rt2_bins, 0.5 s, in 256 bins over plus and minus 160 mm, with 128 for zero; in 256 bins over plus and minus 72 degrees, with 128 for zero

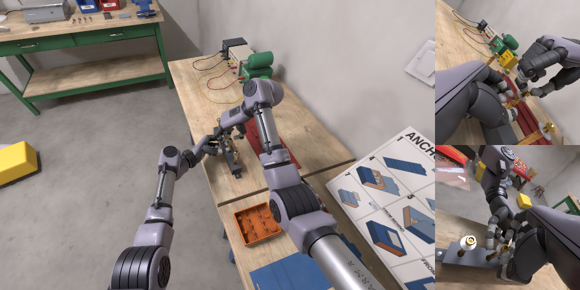R 665 -189 907, 0 0 -100, 28 96 0, 13, tips 16 27 108, 23 66 109, 5 43 74, -11 40 66, -27 38 59. L 662 -178 873, -25 -96 -16, -97 25 0, 18, tips 16 -32 123, 22 -65 125, 5 -65 124, -11 -40 65, -27 -38 58. Base. Head -16 52. Camera 233 -20 1457, 60 -17 -78, -27 -96 0

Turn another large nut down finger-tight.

0 128 128 124 128 128 131 221 128 128 128 128 128 128 128 128 128 128 128 128 128 128 128 127 124 127 128 128 128 184 127 139 131 129 123 129 128 123 130 128 128 131 128 128 131 128 128 128 128 128
